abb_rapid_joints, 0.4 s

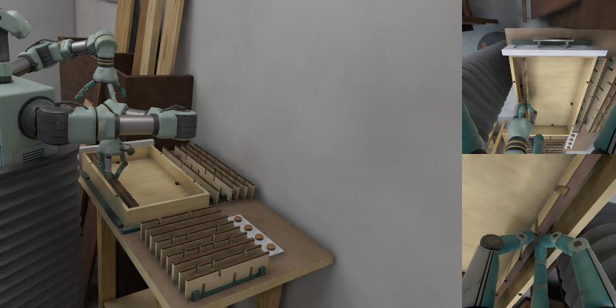R joints 88 38 -96 143 -131 108 96, 310 -150 67, 0 -3 -100, -90 43 -2, 5, tips 0 -16 145, 5 6 142, -5 6 142. L joints 103 19 -77 93 -127 134 33, 476 52 266, 0 0 -100, 100 9 0, 142, tips 0 109 127, 95 -55 129, -95 -55 129. Torso joints 380. Base. Camera -638 -1131 715, 82 44 -37, 50 -86 11
T_ROB_R: MoveAbsJ [88.0,38.0,-96.0,142.6,-131.2,107.8,95.7], vmax, fine, tool0;
T_ROB_R: g_MoveTo 5.4;
T_ROB_R: Set_thumb [0.0,-15.9,145.0];
T_ROB_R: Set_index [5.1,6.2,142.2];
T_ROB_R: Set_middle [-5.2,6.2,141.9];
T_ROB_L: MoveAbsJ [102.7,18.8,-77.3,93.5,-126.5,133.9,33.3], vmax, fine, tool0;
T_ROB_L: g_MoveTo 142.1;
T_ROB_L: Set_thumb [0.0,109.2,127.0];
T_ROB_L: Set_index [94.9,-54.9,129.0];
T_ROB_L: Set_middle [-94.9,-54.8,129.0];
Set_torso [379.9];
Set_base [0.0,0.0,0.0];

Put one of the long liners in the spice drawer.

T_ROB_R: MoveAbsJ [88.0,38.0,-96.0,142.6,-131.2,107.8,95.6], vmax, fine, tool0;
T_ROB_R: g_MoveTo 8.6;
T_ROB_R: Set_thumb [0.0,-18.5,145.2];
T_ROB_R: Set_index [6.8,7.4,142.5];
T_ROB_R: Set_middle [-7.0,7.4,142.1];
T_ROB_L: Set_thumb [0.0,109.3,126.9];
T_ROB_L: Set_index [95.7,-55.5,128.0];
T_ROB_L: Set_middle [-95.7,-55.4,128.0];
